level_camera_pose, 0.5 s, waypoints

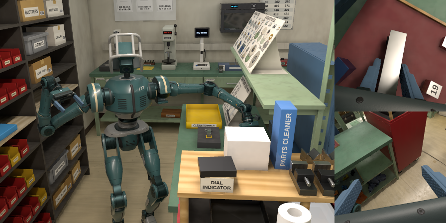R -500 542 1539, 70 52 -49, -57 -1 -82, 110. L 492 850 1713, 15 86 -49, -95 0 -30, 35. Base. Camera 887, -1 35 94, 100 2 0
R375635635570552451443499418110 L623712678515586451405500470035 B500500500

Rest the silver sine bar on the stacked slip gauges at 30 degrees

L623709678515585450404500472000
